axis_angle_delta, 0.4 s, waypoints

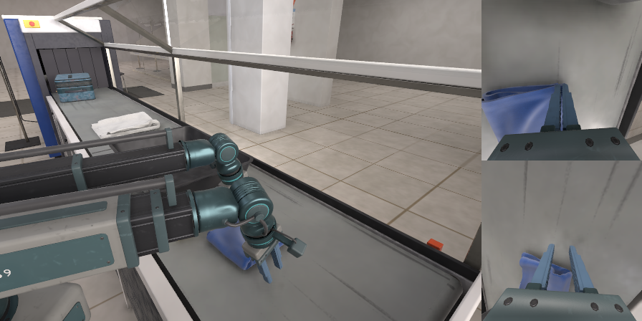R 320 -618 40, 26 -20 -94, -77 55 -33, 30. L 543 -522 38, 24 -19 -95, 77 -57 30, 3. Camera -139 -611 529, 90 13 -42, 13 -99 -1

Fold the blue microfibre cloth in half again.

right position: 0.0 0.0 0.0; rotation: -0.94 -0.26 0.20 0.1
left position: -0.5 -1.5 0.5; rotation: -0.53 -0.85 0.00 2.9; gripper: 0.0
